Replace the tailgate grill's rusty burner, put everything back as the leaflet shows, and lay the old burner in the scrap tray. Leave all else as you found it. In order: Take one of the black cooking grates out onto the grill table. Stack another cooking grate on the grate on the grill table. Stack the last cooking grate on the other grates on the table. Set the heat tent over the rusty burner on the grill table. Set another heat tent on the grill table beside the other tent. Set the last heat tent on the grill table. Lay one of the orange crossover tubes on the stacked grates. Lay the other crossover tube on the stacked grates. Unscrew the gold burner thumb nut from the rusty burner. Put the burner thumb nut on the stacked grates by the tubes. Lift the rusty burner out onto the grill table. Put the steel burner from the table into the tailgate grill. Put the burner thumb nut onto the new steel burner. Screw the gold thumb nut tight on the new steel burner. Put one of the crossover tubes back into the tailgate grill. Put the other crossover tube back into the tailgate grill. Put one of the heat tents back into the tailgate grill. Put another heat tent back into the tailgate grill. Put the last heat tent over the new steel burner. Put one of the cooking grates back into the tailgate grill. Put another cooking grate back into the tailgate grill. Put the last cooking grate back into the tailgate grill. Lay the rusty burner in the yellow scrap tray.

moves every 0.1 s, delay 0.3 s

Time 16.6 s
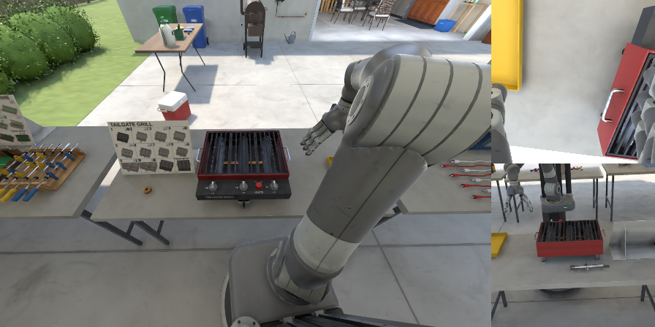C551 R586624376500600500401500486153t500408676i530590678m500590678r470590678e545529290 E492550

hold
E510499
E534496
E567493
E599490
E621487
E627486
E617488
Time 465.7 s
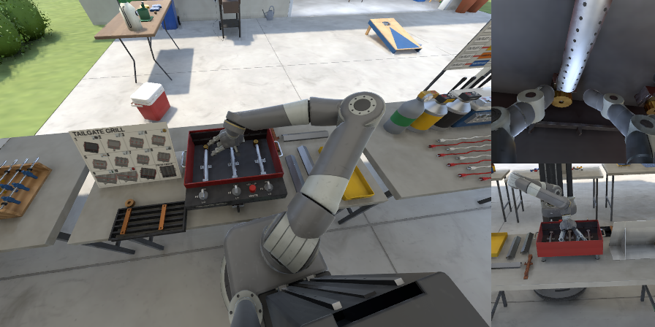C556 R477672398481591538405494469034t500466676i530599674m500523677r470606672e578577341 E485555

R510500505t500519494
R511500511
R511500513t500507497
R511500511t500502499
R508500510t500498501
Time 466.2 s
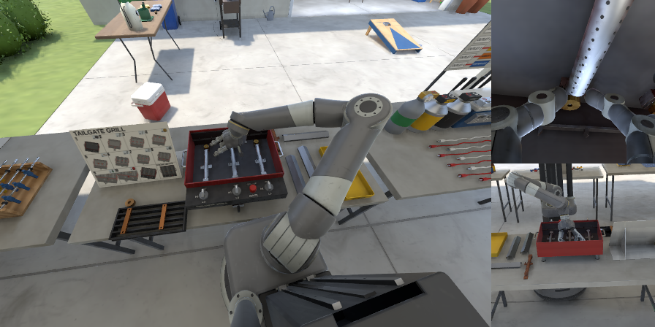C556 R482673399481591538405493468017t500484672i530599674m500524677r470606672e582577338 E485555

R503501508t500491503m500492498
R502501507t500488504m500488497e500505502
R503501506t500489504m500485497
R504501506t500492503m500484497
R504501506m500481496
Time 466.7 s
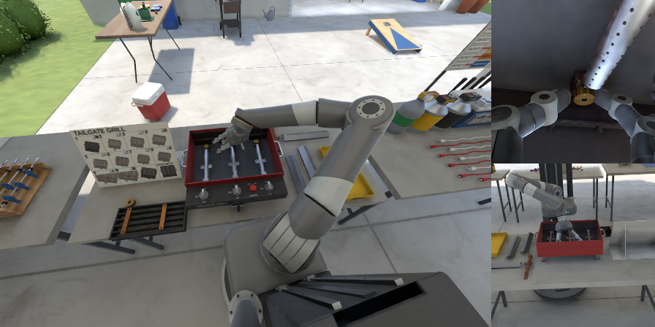C556 R484672403480590538406493467030t500481673i530599674m500534679r470606672e583578338 E485555

R505501505m500479495
R504501504t500499500m500477494
R499501504m500476494
R492501504m500475493
R489500499m500477493
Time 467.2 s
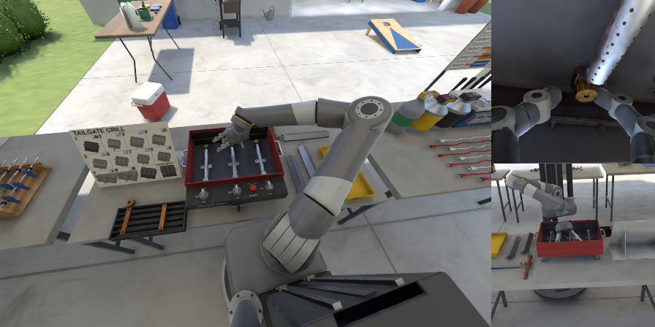C556 R484672405480590538406493467037t500474675i530599674m500533679r470606672e583579339 E485555

R488500493m500483494
R489499489m500489495
R491500488m500496497
R495500489m500500499e500501501
R498501489t500507498m500504501
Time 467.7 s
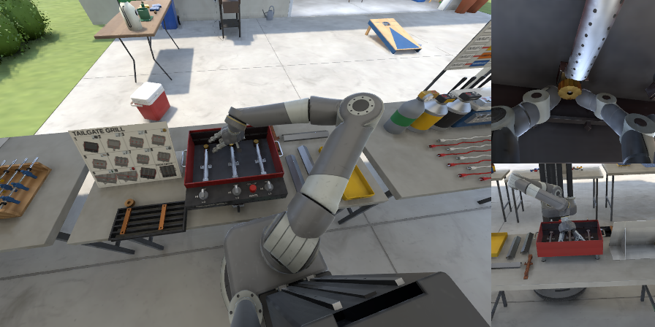C556 R477672403481590538406493468017t500470676i530599674m500511673r470606672e577577342 E485555

R498501491t500510497m500511504
R498501493t500512497m500512505
R497502494t500514497m500510504
R496501494t500516496m500506502
R495501493t500517496
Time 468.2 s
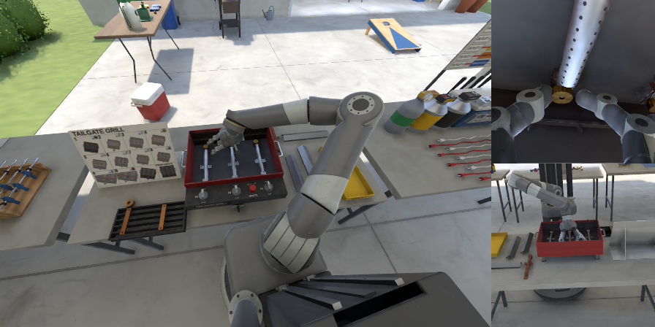C556 R477672400481590538405494468030t500465677i530599674m500518675r470606672e578577341 E485555

R494501493t500519495
R494501494t500520495
R495501495t500521494
R500500496t500522494
R506500497t500522493
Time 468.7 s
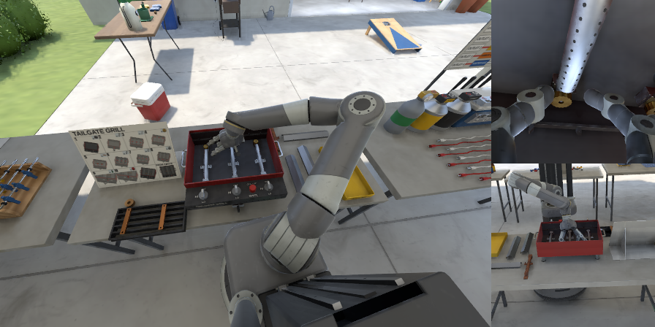C556 R477672398482591538405494469034t500466677i530599674m500524677r470606672e577576341 E485555

R510500503
R511499509
R511499512t500508497
R511500512t500502499e509506498
R508500510t500497501
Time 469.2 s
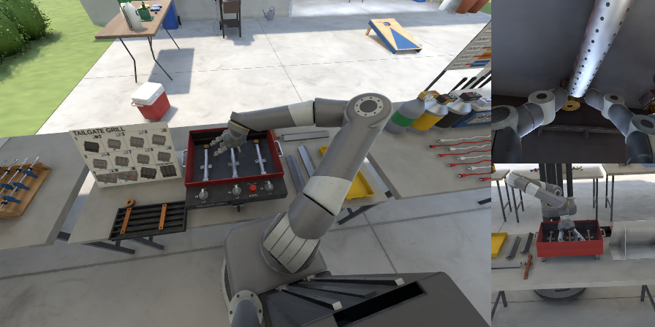C556 R482672399481590538406493468016t500485671i530599674m500524677r470606672e582576338 E485555

R504501509t500491503m500493498
R502501507t500487504m500488497
R502501506t500489504m500486497
R504501506t500492502m500484496
R505501506m500482496
